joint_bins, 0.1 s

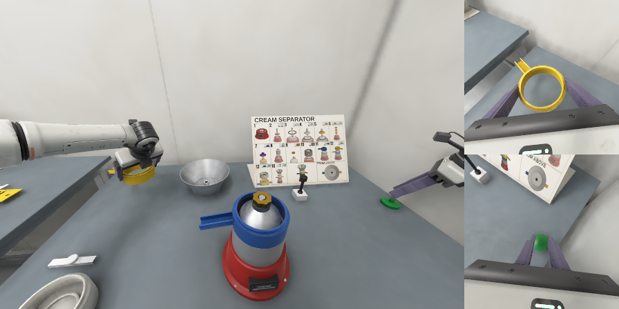R joints 106 66 -110 42 -59 76 -59, 551 -604 843, 39 24 -89, 51 -86 0, 34. L joints 111 26 -124 70 -107 72 93, 694 340 869, 47 48 -73, 72 -70 0, 114. Torso joints 210. Base. Camera 161 -5 1208, 89 -5 -46, -5 -100 0

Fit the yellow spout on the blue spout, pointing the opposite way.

128 128 128 128 128 128 128 68 137 134 124 145 128 121 124 216 128 128 128 128
